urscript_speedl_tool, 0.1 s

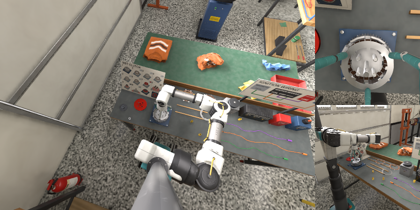R 31 1022 339, -1 100 0, 72 0 -69, 110, tips 0 -59 199, 52 32 199, -54 32 199. Base. Camera 1116, 0 93 37, 100 0 0

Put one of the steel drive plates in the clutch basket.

speedl(in_tool([0.000, -0.013, 0.011, 0.00, 0.00, 0.00]), a=5)
rq_move(116)
set_thumb([0.000, 0.000, 0.000])
set_index([0.000, 0.000, 0.000])
set_middle([0.000, 0.000, 0.000])
set_base([0.000, 0.000, 0.00])
